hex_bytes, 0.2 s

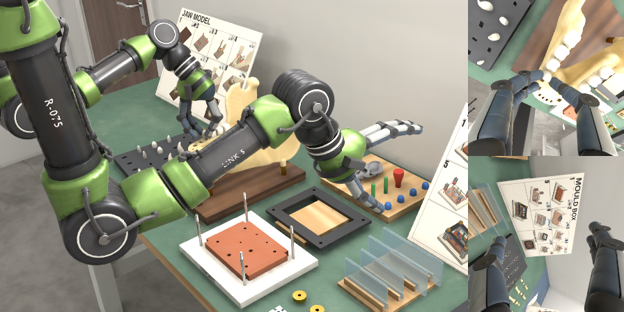R 216 548 883, 81 48 34, 41 -87 27, 126, tips 0 -75 146, 12 74 147, -12 74 147. L -137 651 1280, 2 100 -3, 92 -3 -40, 11, tips 0 13 145, 12 -12 145, -12 -18 146. Base. Camera 809, -5 49 87, 100 10 0

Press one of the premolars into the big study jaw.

8008008008008008000008008008008008008008008008008007FA811800800800FFF800800800800800800800800800800800800
